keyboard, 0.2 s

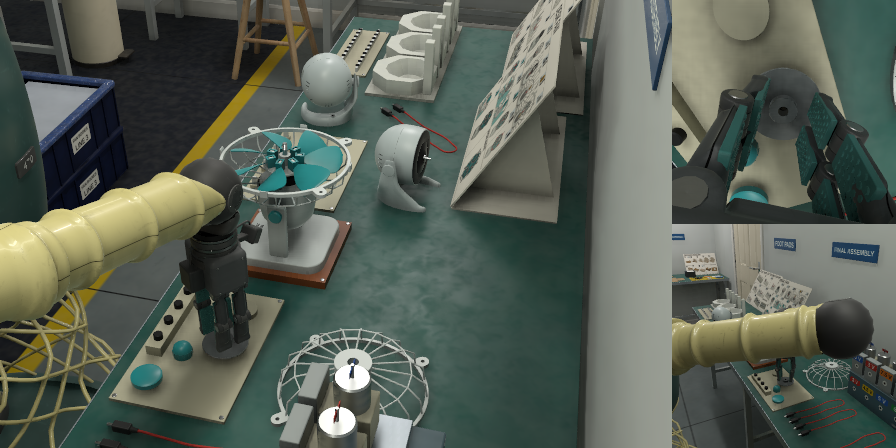R -167 802 893, 0 100 0, 59 0 -81, 35. Base. Camera 844, 0 57 82, 100 1 0

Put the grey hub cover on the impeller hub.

> f5 s1
